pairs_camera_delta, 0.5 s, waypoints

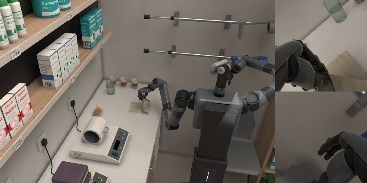R 727 -85 2109, 0 84 54, -6 -54 84, 60, tips 17 8 124, 27 85 124, 6 85 125, -13 40 67. L 41 58 2189, -11 83 55, 97 20 -12, 0, tips 16 -38 124, 24 -53 126, 6 -52 125, -13 -41 60. Camera 2238, 0 -84 -54

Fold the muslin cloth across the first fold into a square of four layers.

R: position x=+0 y=+0 z=+0 grip=+1 thumb thumb_x=+0 thumb_y=+0 thumb_z=+0 index index_x=+0 index_y=+0 index_z=+0 middle middle_x=+0 middle_y=-1 middle_z=+0 ring ring_x=+0 ring_y=+0 ring_z=+0 | L: position x=-65 y=+29 z=+34 rotation rx=-4.4 ry=+9.9 rz=-17.6 thumb thumb_x=+1 thumb_y=-10 thumb_z=-3 index index_x=+0 index_y=+6 index_z=-2 middle middle_x=+0 middle_y=+3 middle_z=-2 ring ring_x=+0 ring_y=+0 ring_z=+0
